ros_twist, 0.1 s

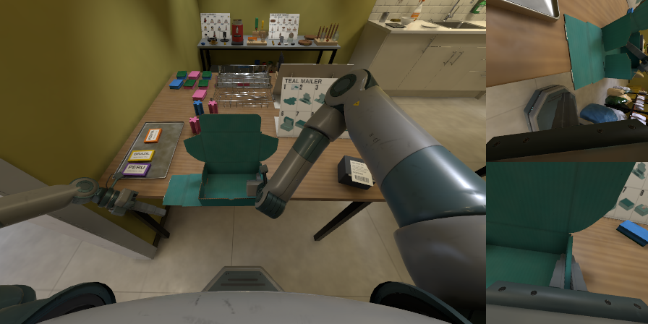R 542 -75 809, 79 1 -61, 1 -100 0, 9. L 396 332 758, 1 -71 -70, 0 -70 71, 0. Base. Head 0 50. Camera 131 3 1399, 64 0 -77, 0 -100 0

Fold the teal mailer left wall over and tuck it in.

right_twist: {linear: {x: 0.000, y: 0.000, z: 0.000}, angular: {x: 0.00, y: 0.00, z: 0.00}}
right_gripper: {position: 0.000}
left_twist: {linear: {x: 0.056, y: -0.001, z: 0.003}, angular: {x: 0.00, y: 0.00, z: 0.00}}
left_gripper: {position: 0.000}
cmd_vel: {linear: {x: 0.000, y: 0.000}, angular: {z: 0.00}}
head: {pan: 0.00, tilt: 0.00}
